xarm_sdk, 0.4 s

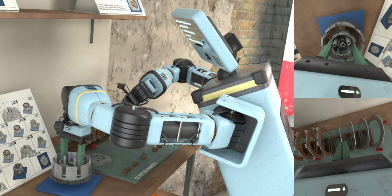R 605 -96 102, 71 -6 -71, -9 -100 0, 1. L 531 342 94, 0 0 -100, 97 -25 0, 63. Base. Camera -59 1377 602, 31 -92 -24, -94 -34 9
right.set_servo_cartesian([605.5, -96.4, 102.2, -179.9, -45.2, -5.3])
right.set_gripper_position(8)
left.set_servo_cartesian([531.1, 342.5, 93.8, 180.0, -0.2, 75.4])
left.set_gripper_position(487)
base.move(0.0, 0.0, 0.0)

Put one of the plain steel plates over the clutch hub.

right.set_servo_cartesian([602.4, -96.6, 122.1, -179.8, -45.0, -5.4])
right.set_gripper_position(0)
left.set_servo_cartesian([530.8, 342.5, 92.8, 180.0, -0.1, 75.4])
left.set_gripper_position(467)
